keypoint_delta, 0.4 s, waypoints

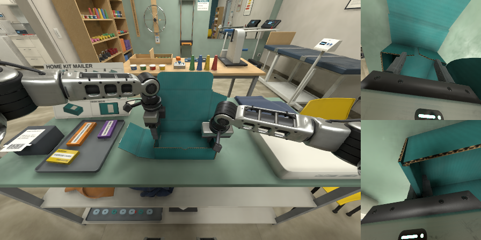R 138 419 361, 0 95 31, -100 0 0, 9. L -101 365 373, 0 100 5, 0 -5 100, 72. Base. Head 0 40. Camera 449, 0 64 77, 100 0 0

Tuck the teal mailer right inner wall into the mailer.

R500523476496480545505480545 L499511500499501503499499494 B500500500 E500500
